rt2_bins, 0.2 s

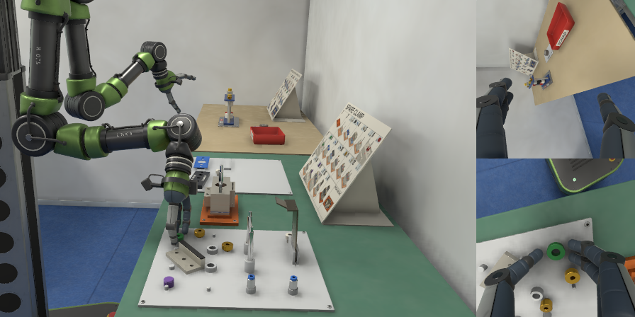R 317 -372 822, 0 0 -100, 38 92 0, 38, tips 0 -28 145, 12 27 146, -12 27 146. L 468 491 1025, 71 50 -50, -41 -28 -87, 126, tips 0 75 145, 12 -74 147, -12 -74 147. Base. Camera 188 -1301 1282, 27 92 -28, 96 -27 4

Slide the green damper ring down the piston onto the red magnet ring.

0 128 128 128 128 128 128 196 128 132 128 128 124 128 128 125 128 128 128 128 128 128 128 0 128 128 128 128 128 128 128 128 128 128 128 128
